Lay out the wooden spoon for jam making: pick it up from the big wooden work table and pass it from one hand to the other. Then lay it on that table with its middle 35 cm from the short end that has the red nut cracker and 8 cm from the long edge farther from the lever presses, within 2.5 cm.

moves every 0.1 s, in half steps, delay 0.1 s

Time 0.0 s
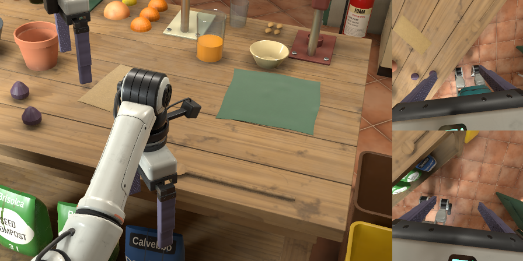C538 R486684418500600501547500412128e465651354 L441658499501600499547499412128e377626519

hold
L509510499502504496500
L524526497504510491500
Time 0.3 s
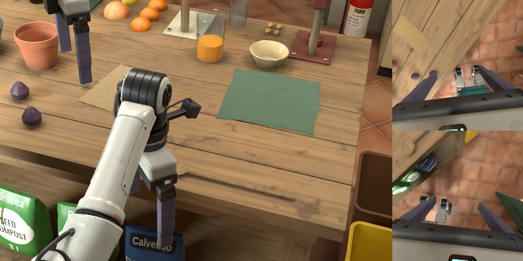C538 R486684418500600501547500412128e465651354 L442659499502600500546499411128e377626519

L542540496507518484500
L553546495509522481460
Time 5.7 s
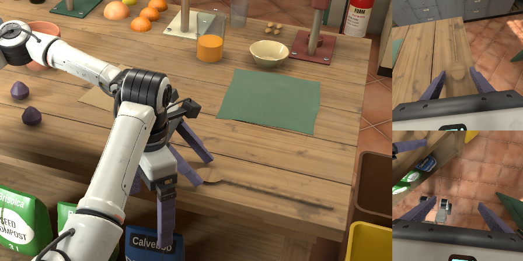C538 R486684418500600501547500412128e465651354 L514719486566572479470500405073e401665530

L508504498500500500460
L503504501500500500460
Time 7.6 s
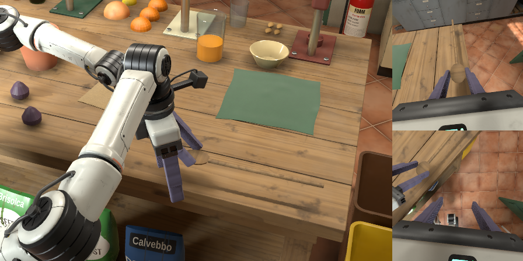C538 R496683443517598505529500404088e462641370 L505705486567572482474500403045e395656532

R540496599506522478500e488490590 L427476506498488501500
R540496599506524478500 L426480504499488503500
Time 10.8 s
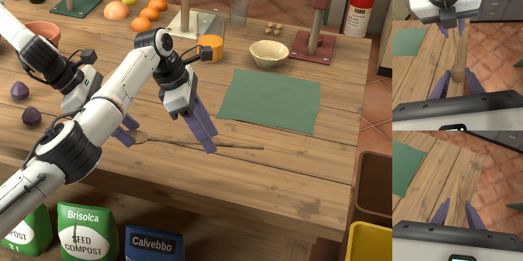C538 R516696486549587498494500400046e455650419 L472696488569572496494500400045e370641541

hold
L500500500500502500540
L500500500500502500540
L500500500499502498540
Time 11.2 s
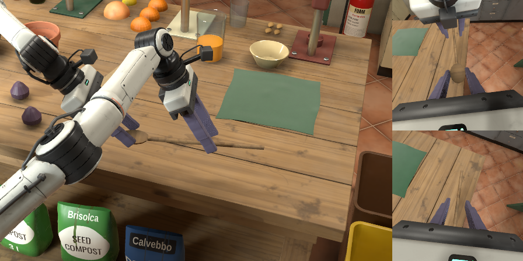C538 R516696486548587498494501400046e455650419 L472696488569573496494500400045e370641541

R500498500500500500500 L500500500499500498532
L500500500500500500500
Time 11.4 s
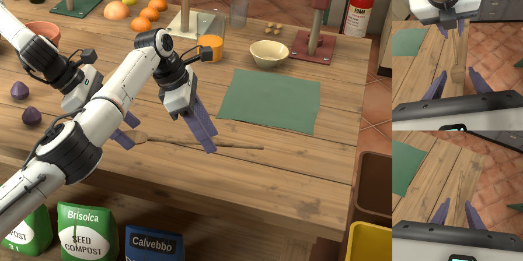C538 R516696486549587498495501400046e455650419 L472695488569572495494500400085e370641541

Le500494496
L496492500
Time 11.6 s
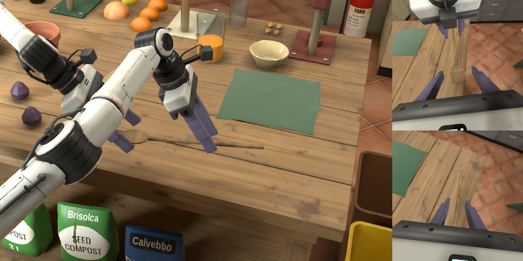C538 R516696486548588498495501400046e455650419 L472695488569572496494500400085e370641541

L488474503
R507512508500494500500 L476454507
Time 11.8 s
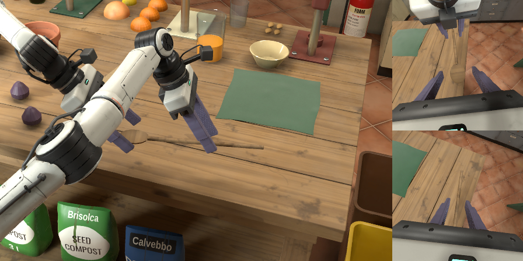C538 R516696486548588498495501400046e455650419 L472694488569572495494500400087e369640541

R519534521500484500500 L465442516
R528556532500480500500 L464446521500500500540
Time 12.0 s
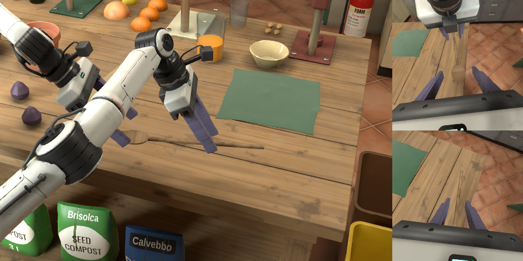C538 R517698487548588500498500400046e456652420 L468688490569572495494500400087e364639542

R530574538500478500500 L467456522
R524574530500482500500 L477472516
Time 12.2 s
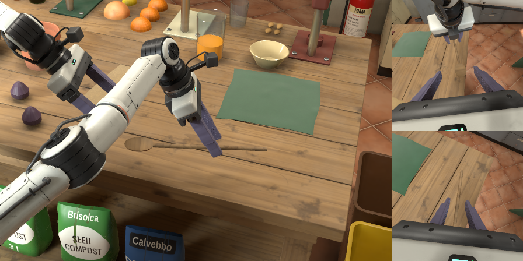C538 R520705491548588503506500400046e457657422 L464682492569572495493500400119e360639544

R515562517502490499500 L491490508
R505548509
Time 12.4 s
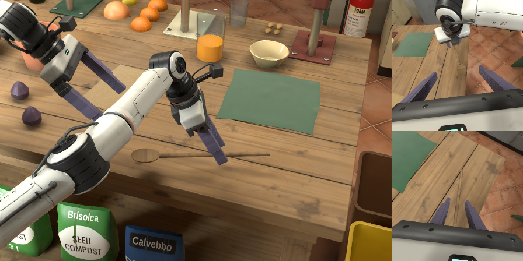C538 R522711494547588506511500401046e457660423 L462680493569572495493500400127e359639544

R501538502
R500524500
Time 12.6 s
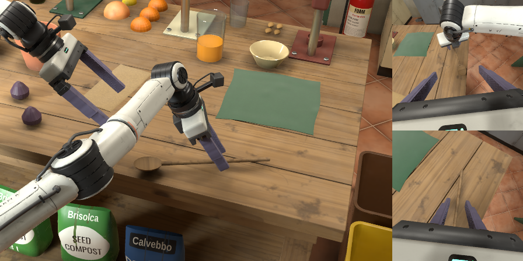C538 R523718495548587507513501401046e459662422 L462680494569572495493500400127e358639544

L500500500
hold
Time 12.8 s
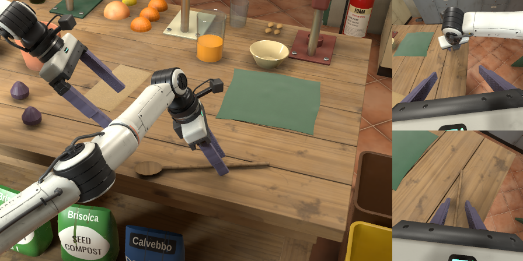C538 R523720495548587507513501401046e459663422 L462680494569572495493500400127e359639544

hold
R500500500500500500540
R500500500500500500540
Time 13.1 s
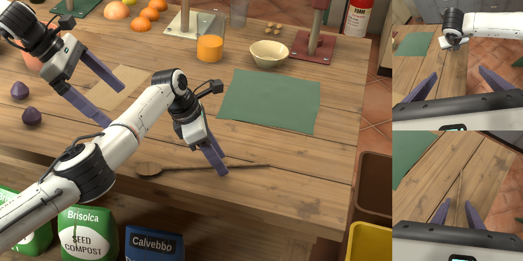C538 R523720495548587507513501401046e459663422 L462680494569572495494500400127e359639544

R500500500500500500540
R500500500498500501539
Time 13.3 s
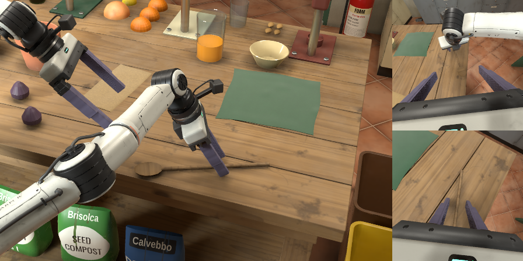C538 R523720495548587507513501401071e459663422 L462680494569572495494500400127e359639544

hold
hold
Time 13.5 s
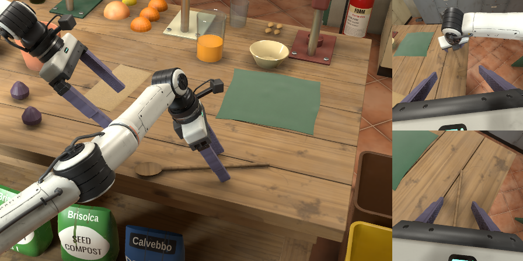C538 R523720495548588506513500401086e459663423 L462680494569572495494500400127e359639544

R497484499
R494458497
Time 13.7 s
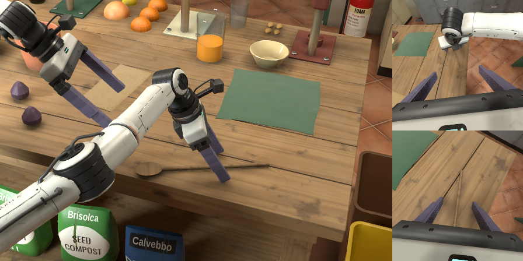C538 R523720495548588506513500401088e459663423 L462680494569572495494500400127e358639544

R486430496502500499540
R482410497
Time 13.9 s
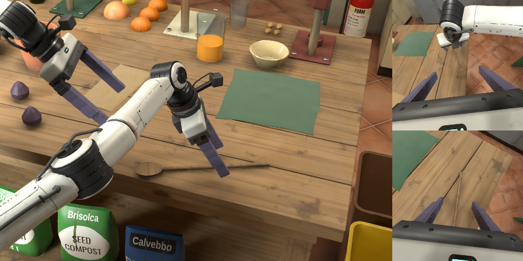C538 R522711494548587507513501401109e458659422 L462680494569572495494500400127e358639544

R479408496
R480422498
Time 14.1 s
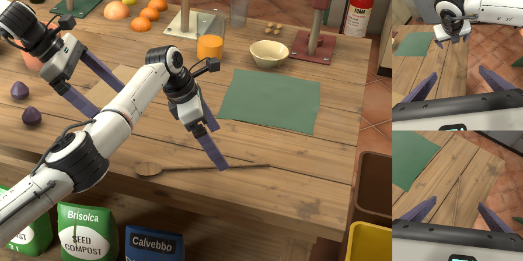C538 R519701494548587507513501401128e456655422 L462680494569572495494500400127e359639544

R486450499
R495480499
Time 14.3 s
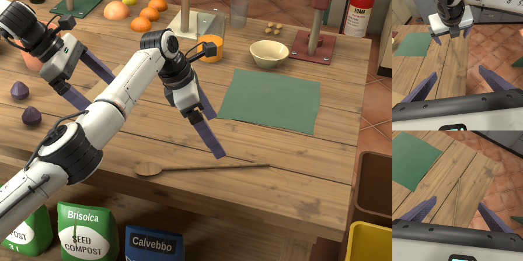C538 R518695494548587507513501401128e453653423 L462680494569572495494500400127e359639544

hold
R500500500
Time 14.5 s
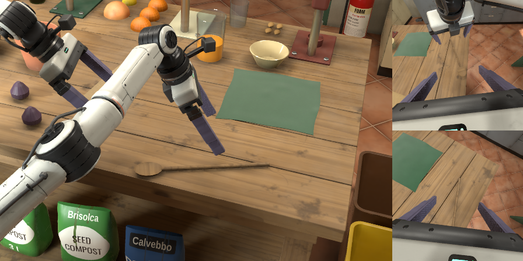C538 R517694494548587507513501401128e453652423 L462680494569572495494500400127e359639544

hold
hold
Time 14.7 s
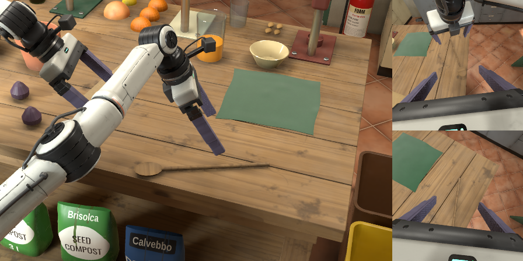C538 R517694494548587507513501401128e453652423 L462680494569572495494500400127e359639544

hold
hold
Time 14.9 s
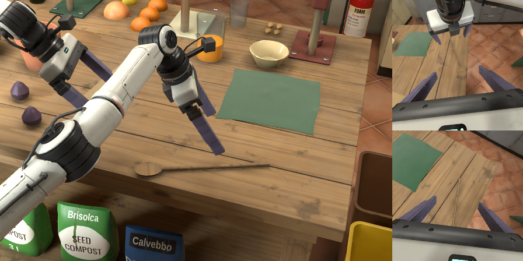C538 R517694494548587507513501401128e453652423 L462680494569572495494500400127e358639544

hold
hold
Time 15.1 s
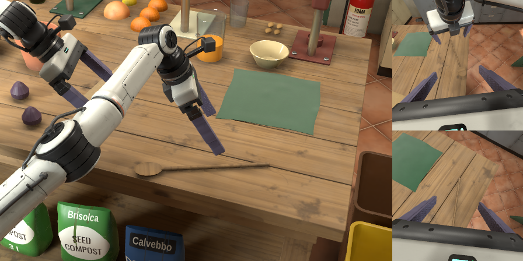C538 R517694494548587507513501401128e453652423 L462680494569572495494500400127e358639544

done
